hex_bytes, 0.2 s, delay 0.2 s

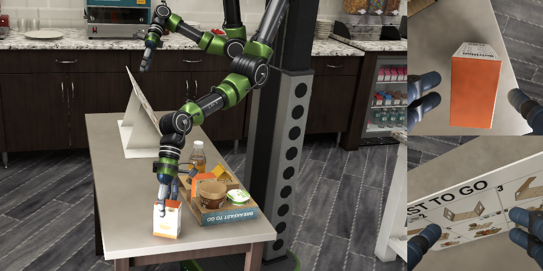R -220 509 1931, -27 95 -15, 0 15 99, 68, tips 0 -43 146, 12 42 146, -12 42 146. L -62 712 1181, 0 100 0, -20 0 -98, 67, tips 0 42 145, 12 -42 147, -12 -42 147. Base. Camera 811, 2 38 92, 100 -6 0

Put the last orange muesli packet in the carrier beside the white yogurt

80080080080080080074D8008008008008008008008008008008008008008008008408007F17FA80081D7F380081D7F3800800800
